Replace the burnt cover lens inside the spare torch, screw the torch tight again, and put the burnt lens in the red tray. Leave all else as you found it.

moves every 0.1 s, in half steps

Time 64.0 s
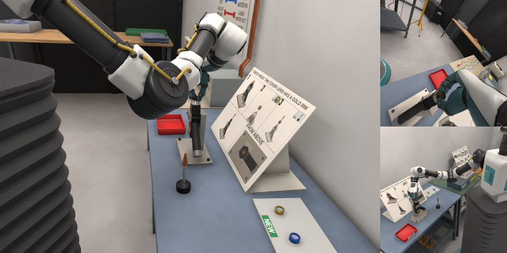C526 R510576465499600502436497577017t515530624i523561625m506564625r490540560l479539554e486545382

R496494499t501508498i500495499m500493498
R496488499t501509498r500501498l500501499
R497478500m500492497
R499468501t501507498r500501498l500501498
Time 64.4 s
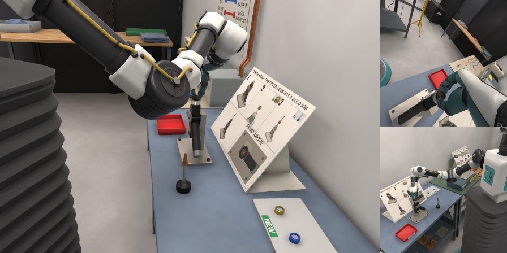C526 R509575465498600502436497577015t515531623i524560625m507562625r490541558l479541553e487545382

R499466501i499497499m499495498r500501498
R497468500
R497476500t500508498r500501499
R497488500
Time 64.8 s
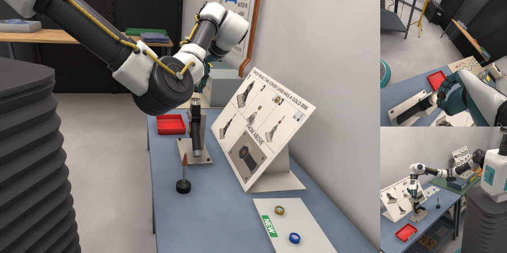C526 R510569465498600502436497577015t516531623i524560625m506562625r490542557l478541551e488543382

hold
hold
R504492484
R515488469
